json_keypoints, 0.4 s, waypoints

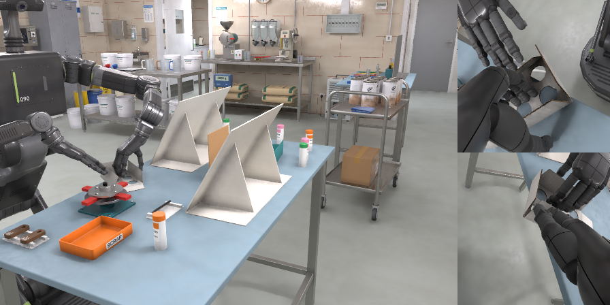R 331 -63 885, -6 -6 -100, 62 78 -9, 28, tips 55 104 74, 26 144 96, 5 150 105, -17 142 101, -40 124 84. L 440 94 879, 3 5 -100, 44 90 6, 60, tips 15 -9 125, 21 -84 125, 4 -85 125, -12 -84 122, -28 -87 110. Base. Camera 1470 -910 1380, -49 82 -30, 86 52 -1
{"right": {"points": [337.4, -55.3, 1005.0, 315.7, -81.9, 887.5, 345.6, -44.2, 883.4], "thumb": [55.2, 103.8, 74.0], "index": [26.5, 144.3, 96.0], "middle": [5.2, 149.9, 104.8], "ring": [-17.3, 141.8, 101.5], "little": [-40.3, 124.3, 83.8]}, "left": {"points": [436.2, 88.2, 998.4, 457.3, 130.0, 880.9, 422.2, 58.5, 876.3], "thumb": [14.9, -9.5, 124.7], "index": [20.7, -84.0, 125.5], "middle": [4.3, -84.6, 125.3], "ring": [-12.1, -84.2, 121.5], "little": [-27.6, -86.7, 109.5]}, "base": [0.0, 0.0, 0.000]}

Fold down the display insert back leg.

{"right": {"points": [353.7, -45.5, 988.7, 331.6, -72.6, 871.2, 362.7, -33.5, 867.1], "thumb": [55.2, 103.8, 73.9], "index": [26.5, 143.1, 97.0], "middle": [4.1, 155.6, 98.7], "ring": [-18.0, 145.0, 97.3], "little": [-40.7, 124.7, 83.8]}, "left": {"points": [435.0, 86.9, 991.1, 457.5, 132.7, 874.6, 420.8, 57.4, 868.2], "thumb": [14.6, -9.9, 124.4], "index": [20.8, -90.2, 125.4], "middle": [3.7, -86.5, 126.2], "ring": [-12.0, -84.8, 121.5], "little": [-27.5, -86.7, 109.5]}, "base": [0.0, 0.1, 0.000]}
